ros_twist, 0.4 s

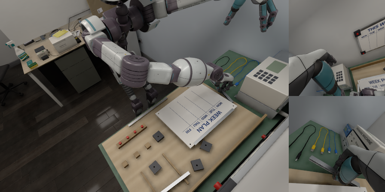R 683 285 55, 0 1 -100, 34 94 1, 10, tips 21 42 153, 30 72 155, 6 74 155. L 720 244 520, 0 0 -100, -97 -26 0, 119, tips 22 14 152, 30 -130 154, 6 -130 154. Base. Camera 1022 -424 891, -59 27 -76, 59 79 -18

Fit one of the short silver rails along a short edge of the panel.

right_twist: {linear: {x: 0.000, y: -0.013, z: 0.004}, angular: {x: -0.01, y: 0.01, z: -0.09}}
right_gripper: {position: 0.000}
right_thumb: {thumb_x: 0.000, thumb_y: 0.000, thumb_z: 0.000}
right_index: {index_x: 0.000, index_y: 0.000, index_z: 0.000}
right_middle: {middle_x: 0.001, middle_y: -0.003, middle_z: -0.001}
left_twist: {linear: {x: 0.000, y: 0.000, z: 0.000}, angular: {x: 0.00, y: 0.00, z: 0.00}}
left_gripper: {position: 0.119}
left_thumb: {thumb_x: 0.000, thumb_y: 0.000, thumb_z: 0.000}
left_index: {index_x: 0.000, index_y: 0.000, index_z: 0.000}
left_middle: {middle_x: 0.000, middle_y: 0.000, middle_z: 0.000}
cmd_vel: {linear: {x: 0.000, y: 0.000}, angular: {z: 0.000}}
